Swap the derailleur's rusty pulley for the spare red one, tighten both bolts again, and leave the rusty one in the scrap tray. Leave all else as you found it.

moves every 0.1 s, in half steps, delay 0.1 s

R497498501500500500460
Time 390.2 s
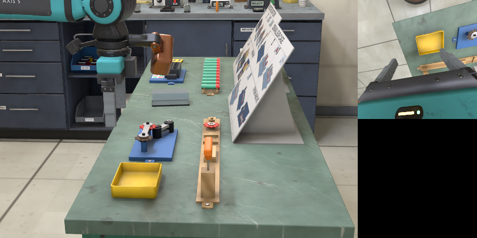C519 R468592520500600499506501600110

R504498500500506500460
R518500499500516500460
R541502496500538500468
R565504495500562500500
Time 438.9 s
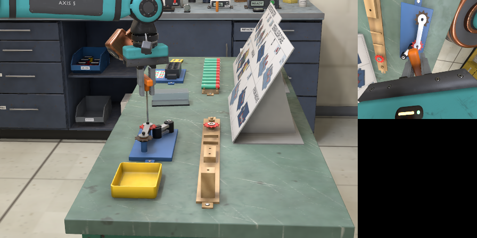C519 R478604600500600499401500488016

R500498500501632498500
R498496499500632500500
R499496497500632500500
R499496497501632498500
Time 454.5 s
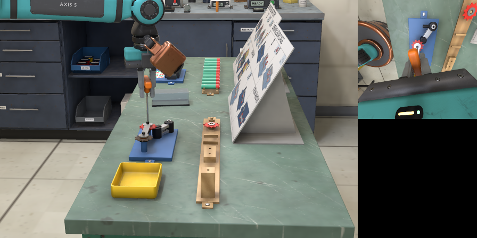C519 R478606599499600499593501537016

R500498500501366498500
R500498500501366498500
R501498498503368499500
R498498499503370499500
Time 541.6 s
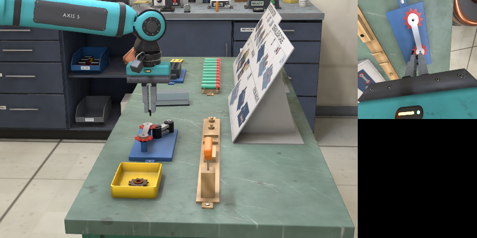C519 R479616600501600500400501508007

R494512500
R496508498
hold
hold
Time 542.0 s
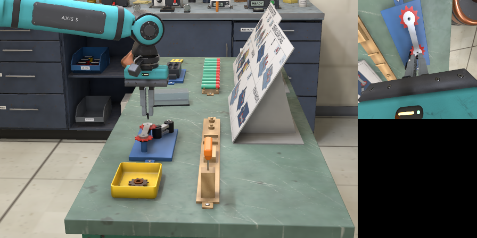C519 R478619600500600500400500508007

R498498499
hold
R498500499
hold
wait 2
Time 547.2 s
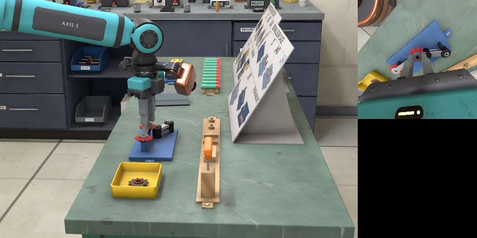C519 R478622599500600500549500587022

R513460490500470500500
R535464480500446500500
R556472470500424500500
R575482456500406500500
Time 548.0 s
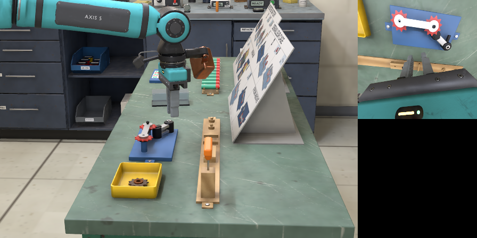C519 R499615588500600500456500590022

R583504442500390500500
R581510447500392500500
R574520453500398500500
R555532467498410499500
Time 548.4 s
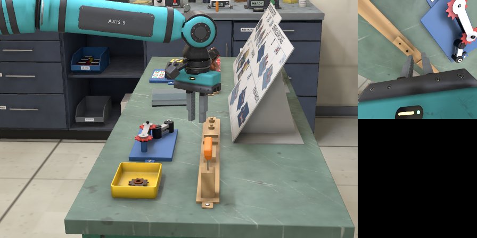C519 R514617579500600500409500541022

R536542476499426497500
R515538489501452498500
R503526497500478500500
R499514502
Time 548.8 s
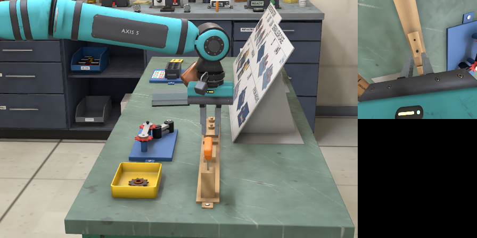C519 R519624576501600500400501507022

R497508501
R498504499
hold
hold
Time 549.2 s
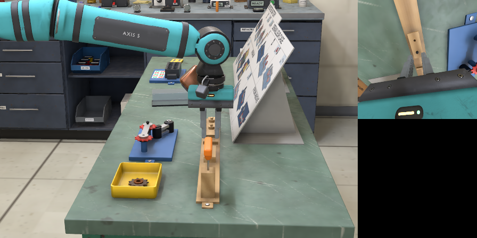C519 R519626576500600500400500508022

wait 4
R498512499
R499526497
R499536497
R499530497
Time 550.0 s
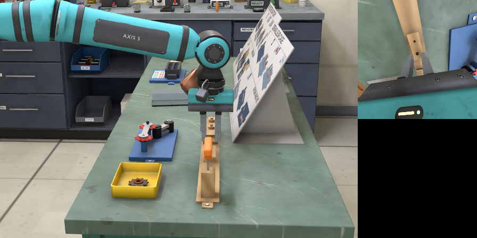C519 R519630576500600500400500508022

R498520499
R498510499
hold
hold
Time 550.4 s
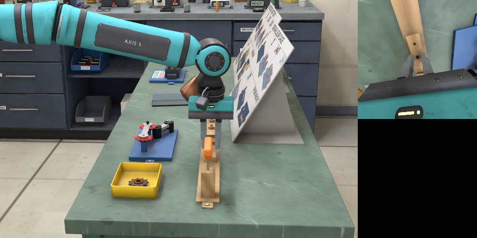C519 R519633576500600500400500508022

R499498497501500498478
hold
hold
R498498499500500500500
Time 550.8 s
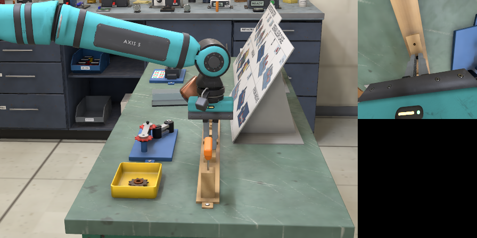C519 R519633576501600500400501508007

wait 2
R498494499
R497492501
R497486501
R497482501
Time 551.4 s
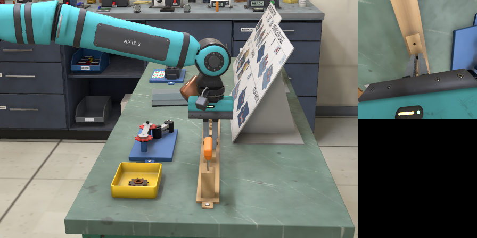C519 R519632576501600500400501508007

R496476500
R496472500
R496462500
R491452501
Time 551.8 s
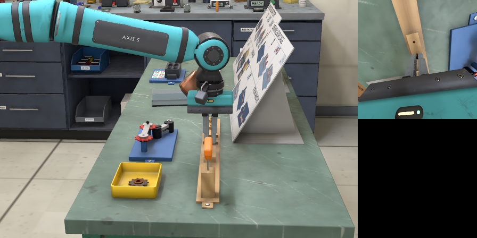C519 R519628576501600500400501508007

R475444502
R455440505
R425448507
R403458509
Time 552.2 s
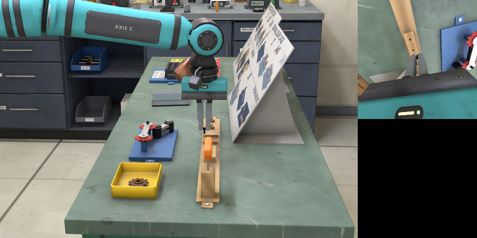C519 R512618577501600500400501508007

R385474505
R378488501
R380498501
R387502504
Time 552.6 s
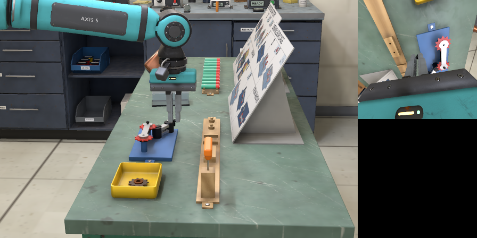C519 R491615578501600500400501508007

R406506506
R429510504
R460514503
R482514501
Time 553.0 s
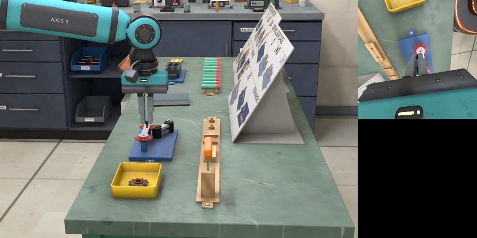C519 R477617579501600500400501508007

R496510500
hold
hold
hold
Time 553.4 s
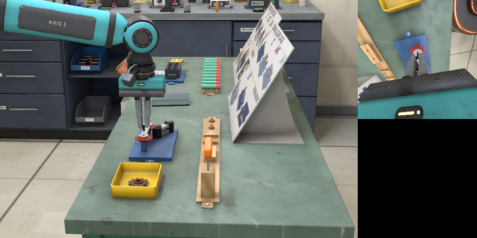C519 R477619579501600500400501508007

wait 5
R498504499
R498512499
R498514499
R498512499
R498506499
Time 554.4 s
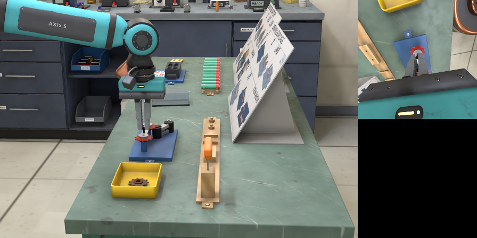C519 R477621579501600500400501508007

R498504499
R498504499
R498508499
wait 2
R498502499
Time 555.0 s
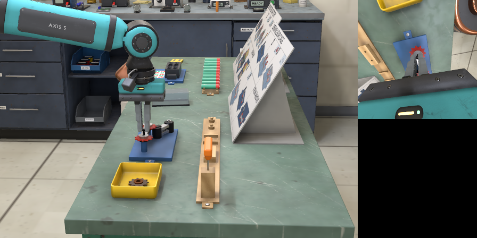C519 R477622579501600500400501508007

R498496499
hold
hold
R499498497
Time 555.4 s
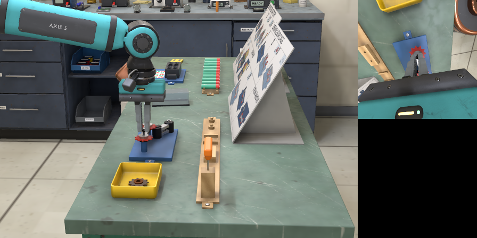C519 R477622579500600500400500508007

R499502497
R499506497
R498508499
hold
hold
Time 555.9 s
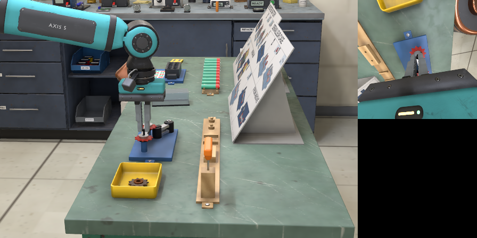C519 R477622579501600500400501508007

R500502500
R499496502
R499488502
R497482501
R496482498
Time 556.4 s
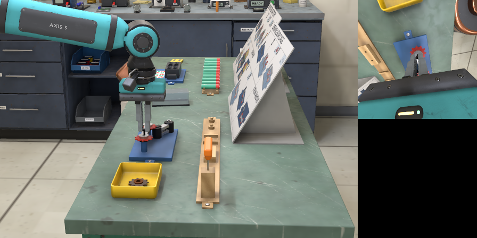C519 R477621579501600500400501508007

R498488499
hold
R498494499
hold
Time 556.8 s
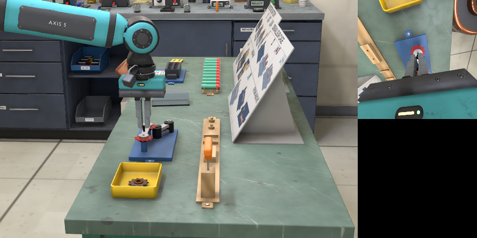C519 R477619579501600500400501508007

hold
hold
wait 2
R497504501
R497512501
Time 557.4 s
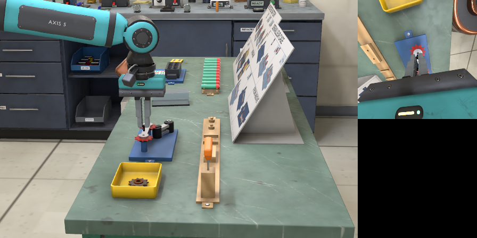C519 R477619579501600500400501508007

R496514500
R496510498
R496506498
R498504499
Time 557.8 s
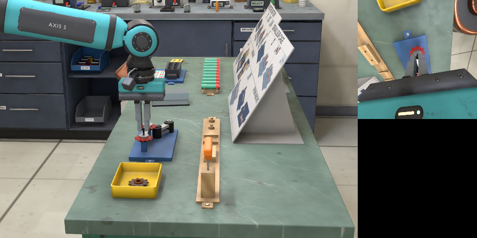C519 R476622579501600500400501508007

R498504499
R498504499
hold
hold
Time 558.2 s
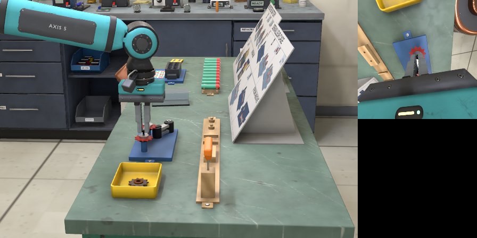C519 R476623579501600500400501508007

hold
R498502499
R498504499
R496504498
R496502498500506500500
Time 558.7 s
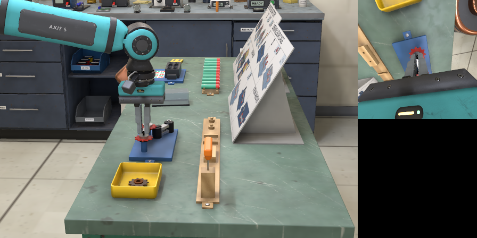C519 R476624579501600500400501508007

R498500499500544500500
R497500501500586500500
R497500501500618500500
R497502501501626498500
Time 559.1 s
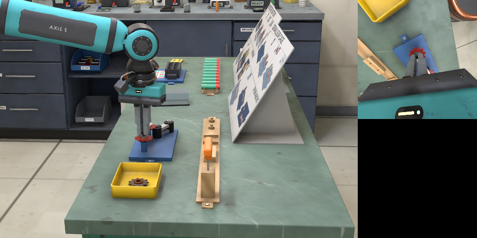C519 R476624579500600499413501549006

R498502499501628498500
R498502499501628498500
R500502500500628500500
R500502500500628500500
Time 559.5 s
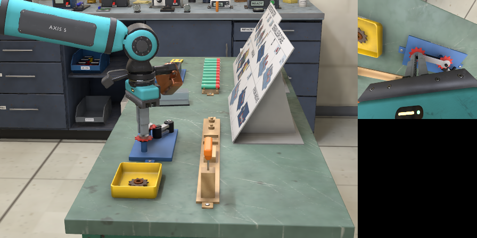C519 R477624579500600500474500597006

R500500500500628500500
R500500500499620497500
R500500500499582497500
R500500500498540499516
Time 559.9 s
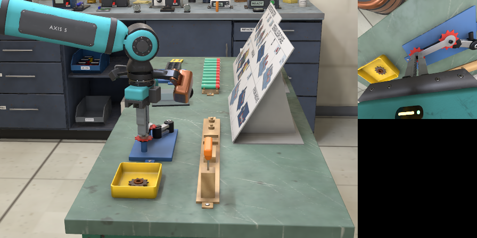C519 R477624579500600500545500589006

hold
hold
hold
hold
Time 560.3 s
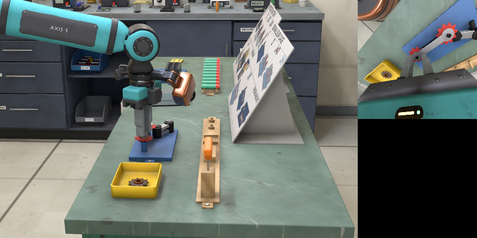C519 R477624579499600499549501587022

hold
R499486497
R499470497500496500520
R500442496501480498500
R498420495500460500500
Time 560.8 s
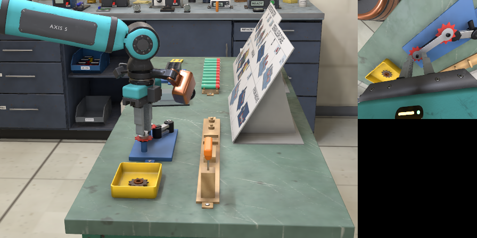C519 R477621578499600499548501588042

R504406486500444500500
R512406477500436500500
R524418458500436500500
R535432443500436500500
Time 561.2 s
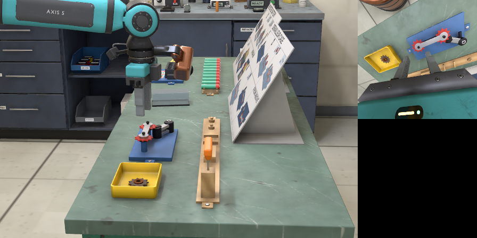C519 R479605576500600499515501599042

R545452424500432500500
R555470412500426500500
R560486399500422500500
R564496395500420500500
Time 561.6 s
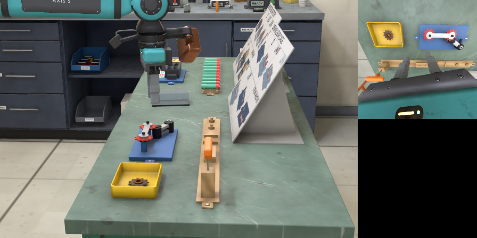C519 R487597562500600500471500596042

R566500391500418500500
R564500390498416499500
R564500390498416499500
R564500390498416499500
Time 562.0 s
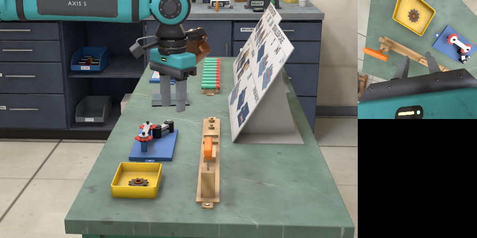C519 R500597543501600500427500569042

R566502395497420501500
R563504403497424501500
R552512424498436499500
R536520446498450499500
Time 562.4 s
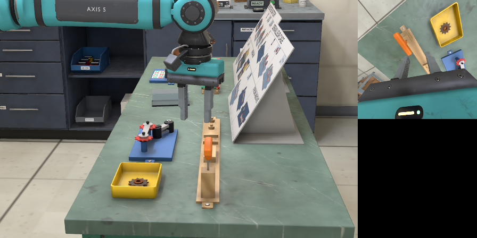C519 R512598525500600500403500525042

R519522471498470499500
R507522490
R500516500500496500500
R497508501
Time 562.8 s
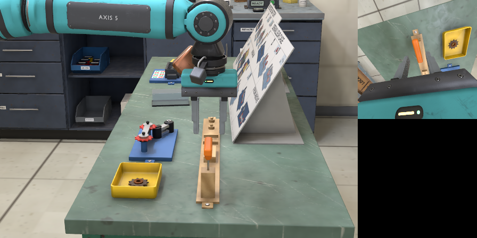C519 R515602519500600500400500508042

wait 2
R497498501
hold
R496498498
hold
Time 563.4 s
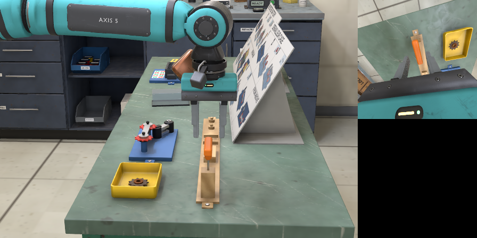C519 R515603519501600500400501507042

hold
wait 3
R498498504
hold
hold
